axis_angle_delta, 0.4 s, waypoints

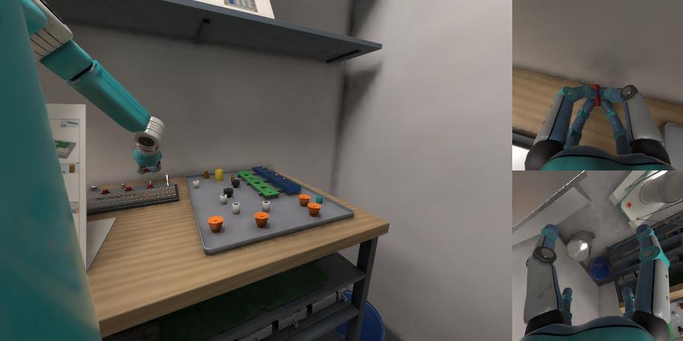R 448 -181 1047, 0 0 -100, 0 100 0, 126, tips 0 -73 123, 72 0 123, 0 72 123, -72 0 123. L 276 865 944, 4 77 -64, 72 43 55, 13, tips 0 12 121, 11 0 120, 0 -15 122, -15 0 123. Base. Head 50 15. Camera 136 71 1119, 62 74 -26, 77 -64 0

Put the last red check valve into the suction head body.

right position: 0.0 0.0 0.0; rotation: 0.12 0.99 -0.01 0.1; thumb: 0.0 0.0 0.0; index: 0.0 0.0 0.0; middle: 0.0 0.0 0.0
left position: 1.2 -2.6 5.5; rotation: -0.57 -0.73 0.38 13.8; gripper: 0.1; thumb: 0.0 0.0 0.0; index: 0.0 0.0 -0.1; middle: 0.0 0.6 -0.3; ring: 0.6 0.0 -0.3
base: 0.0 0.0 0.0
